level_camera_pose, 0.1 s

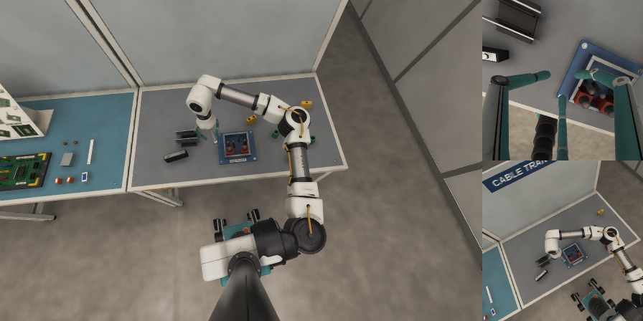R -150 826 443, 1 100 0, 100 -1 -3, 51, tips 0 -32 200, 27 16 200, -28 16 200. Base. Camera 945, 0 93 36, 100 0 0
R462706361501600500600499497051t500500500i500500500m500500500 B500500500

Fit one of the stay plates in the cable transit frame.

R453706362501600500592499461052m500499500
